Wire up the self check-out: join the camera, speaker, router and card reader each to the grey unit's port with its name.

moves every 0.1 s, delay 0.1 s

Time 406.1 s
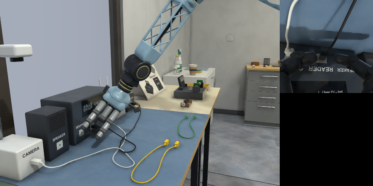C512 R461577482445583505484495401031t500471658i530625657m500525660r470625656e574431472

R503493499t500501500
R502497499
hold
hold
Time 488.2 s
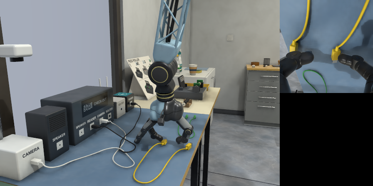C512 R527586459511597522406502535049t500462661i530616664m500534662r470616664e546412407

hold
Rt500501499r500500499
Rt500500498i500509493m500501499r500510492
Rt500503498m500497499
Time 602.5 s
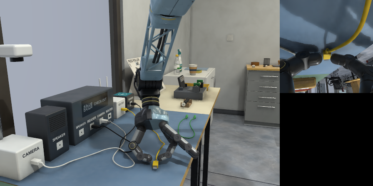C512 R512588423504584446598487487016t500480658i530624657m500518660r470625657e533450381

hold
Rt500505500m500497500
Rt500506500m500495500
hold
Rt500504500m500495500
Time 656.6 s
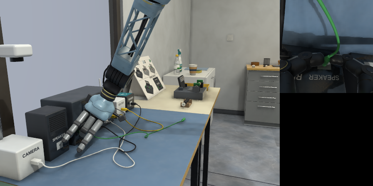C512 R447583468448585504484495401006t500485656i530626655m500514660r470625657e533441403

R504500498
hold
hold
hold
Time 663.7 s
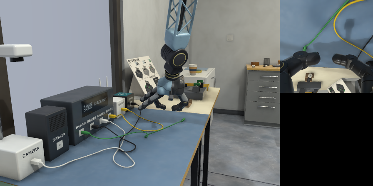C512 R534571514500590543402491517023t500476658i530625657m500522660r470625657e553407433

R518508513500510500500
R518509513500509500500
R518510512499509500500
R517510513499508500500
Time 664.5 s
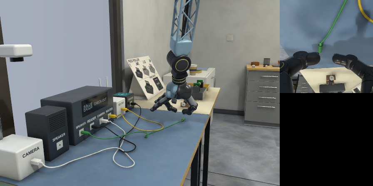C512 R548579525511591540410492542023t500476658i530625657m500522660r470625657e554413448

R508505506
R504503502500501500500
hold
hold
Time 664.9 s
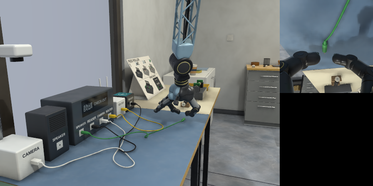C512 R551582527512591540411492546023t500476658i530625657m500522660r470625657e554415450

hold
R500502501t500501500m500498500
R500505501t500500499m500499500
R500509502500499500500t500504498i500497502m500494497r500498502
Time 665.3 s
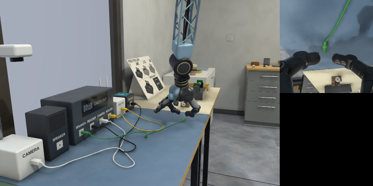C512 R551582527512591540411492546022t500476658i530625657m500521660r470625657e554416450

R500510502t500501500i500500501m500499500r500499500
R500510501m500499500
R500509500t500505498i500498502m500492497r500499501
R500508500t500501500i500501499m500500501r500503497
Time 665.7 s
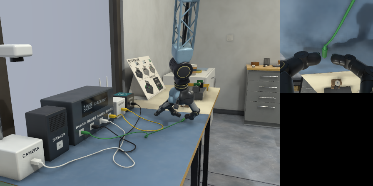C512 R551587528512591540411492545017t500478658i530624658m500518659r470620661e552419451

R500506500t500502500i500501500m500498500
R500504500t500500501m500504502r500504496
Ri500501499m500502501r500503497
hold
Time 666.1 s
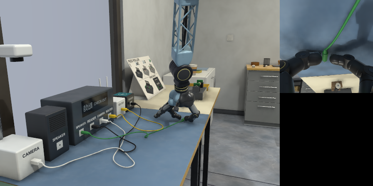C512 R551588528512591540411492545015t500479658i530624657m500517660r470620661e551421450

hold
R501501499r500503497
R501502498
Rr500503497
Rr500503497
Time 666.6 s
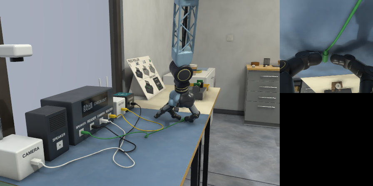C512 R551589527512591540411492545016t500479658i530625657m500518660r470618662e550422450

R500500500r500506494
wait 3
Rt500502500m500498500
Rt500505500m500495500
hold
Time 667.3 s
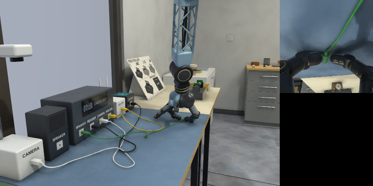C512 R551589527512591540411492545012t500481658i530625657m500516660r470619662e550422450

Rt500504500m500495500
Rt500504500m500495500
Rm500495500
Rt500500499i500499501m500498499
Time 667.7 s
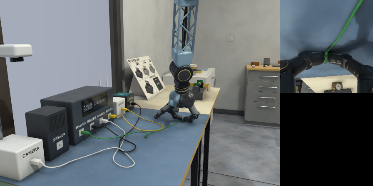C512 R551589527512591540411492545005t500484658i530625657m500512661r470619662e550422450

Rt500501498i500495504m500495497r500503497
Rt500502498i500493506m500495496r500498502
Rt500504498i500492506m500494497r500495504
Ri500492506r500494504
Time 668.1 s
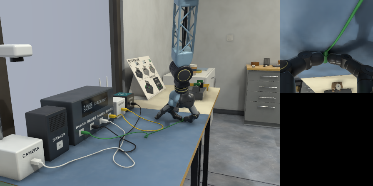C512 R551589527512591540411492545005t500484658i530618662m500512660r470616665e550422450

Ri500492506r500494504
Ri500492505r500494504
Ri500492505r500492505
R501499500i500492505
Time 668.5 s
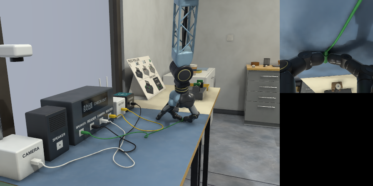C512 R551589527511591540411491545005t500484658i530613665m500512660r470608670e550422449

R501496500i500492505r500495503
R501494500i500492505r500496502
R500493501i500492505
R500493501i500493504r500497501
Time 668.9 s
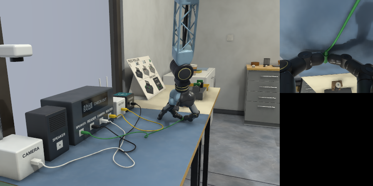C512 R552587527512591540411492545005t500484658i530606670m500512660r470601674e551420450

R499492500i500493504r500497501
R500494499i500494504r500497501
Rt500502499i500498502m500496498r500499500
R500499500i500504498m500497498r500505497
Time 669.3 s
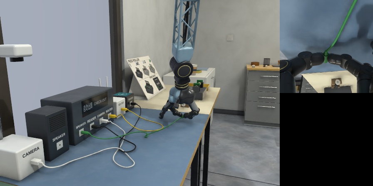C512 R551585527512591540411492545005t500484658i530599674m500512660r470598675e552418450

Ri500507496r500509495
Ri500508495r500509495
Rt500503499i500506496m500495498r500507496
R500497499t500504498i500499500m500493497r500499501
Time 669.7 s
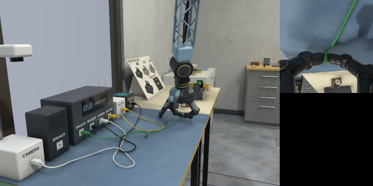C512 R551584527512591540411492545005t500484658i530607670m500512660r470607670e553417450

R499494497i500493504r500493504
R498492496t500505497m500493496r500492505e505491500
R498493497i500494504r500492504
R499496499i500494503r500494503
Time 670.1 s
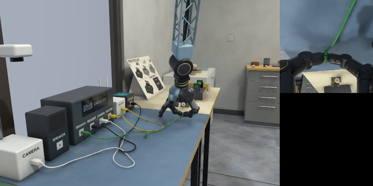C512 R551582526512591540411492545005t500484658i530601673m500512661r470600674e554415450

R500499499
hold
Ri500498501r500498501
hold
Ri500509495r500509495
Ri500509495r500509495
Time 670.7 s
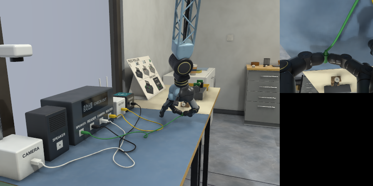C512 R551582526512591540411492545005t500484658i530596676m500512661r470596676e554414450

Ri500509495r500509495
Ri500509495r500509495
Ri500509495r500509495
Ri500509494r500509494
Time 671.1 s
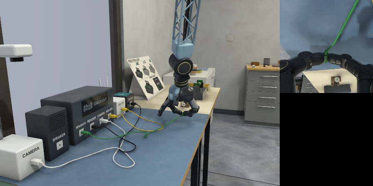C512 R551582526512591540411492545005t500484658i530608669m500512661r470608669e554414450

Ri500508494r500508494
Ri500508494r500508494
hold
hold
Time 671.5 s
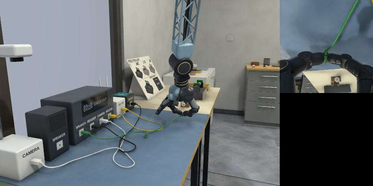C512 R551582526512591540411492545005t500484658i530618662m500512661r470618662e554414450

R498495496500498500500
R495490490499495500500
R491483483499492500500
R488479478499490500500
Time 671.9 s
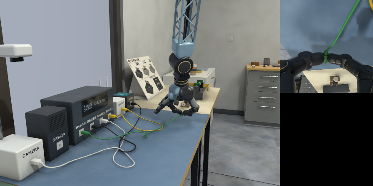C512 R549579523510591540409492541005t500484658i530619661m500512661r470620661e555411447

R485477473498489500500
R483477470498488500500
R482480469499487500500
R480485467499485501500
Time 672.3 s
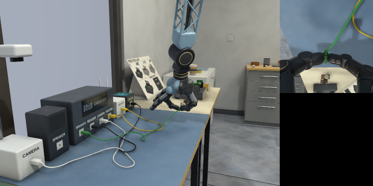C512 R543570513503592539404493526005t500484658i530620661m500512661r470620661e558401437

R479488466499485501500
R479490466499485500500
R478491465500484500500
R477492463500483501500
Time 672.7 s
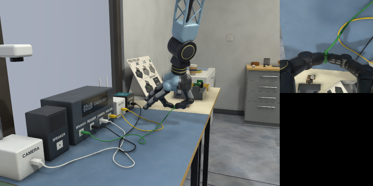C512 R535565499494592538400492505005t500484658i530620661m500512661r470620661e558397424

R476492463500483501500
R476493464500483501500
R475495464500483501500e496501459
R474496464500482502500
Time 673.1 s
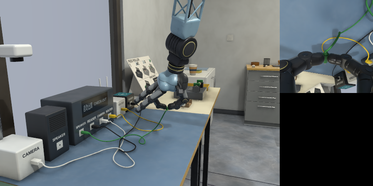C512 R525562484484592536402491481005t500484658i530620661m500512661r470620661e557396408

R473498465500482502500
R472500466499483502500
R470501466499483501500
R468501465499483501500
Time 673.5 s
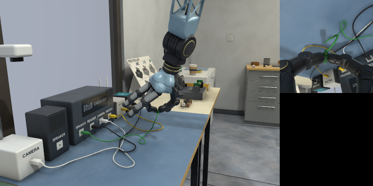C512 R514562469474592530410488457005t500484658i530620661m500512661r470620661e556398396

R465502464499482502500
R465503465499482502500
R464504466498482502500
R464504468498482502500
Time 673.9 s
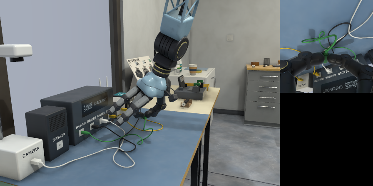C512 R502562456467592522422487439005t500484658i530620661m500512661r470620661e555399391

R464505471498483502500e493510496
R464506474498484502500
R464506479498486502500
R465506484498487502500
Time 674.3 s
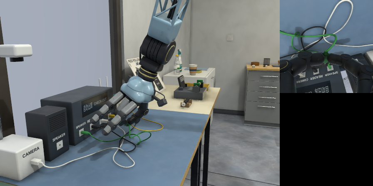C512 R485565442460591511441484421005t500484658i530620661m500512661r470620661e552404391

R465509486497487502500
R465513486497487502500
R465515488497488502500
R465516489498489501500
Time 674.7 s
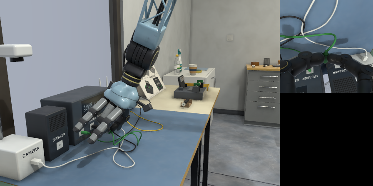C512 R471569436458591500456480412005t500484658i530620661m500512661r470620661e547411395

R467516492498490501500e485526505
R469516494498491501500
R474514497498494501500
R477511499499497501500
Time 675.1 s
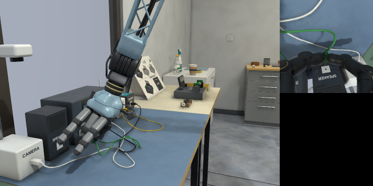C512 R458576432458590492469478408005t500484658i530620661m500512661r470620661e541421397

R481508502
R484507503
R487505505
R490504506
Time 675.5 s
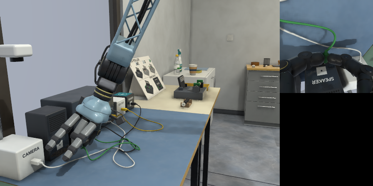C512 R451579433458590491470477407005t500484658i530620661m500512661r470620661e539426397

R493502505
R496502504500500501500
R498501502
hold
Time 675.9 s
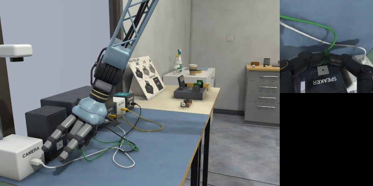C512 R448581435457590491470477407005t500484658i530620661m500512661r470620661e537429399

hold
hold
hold
R498500501
R496500502
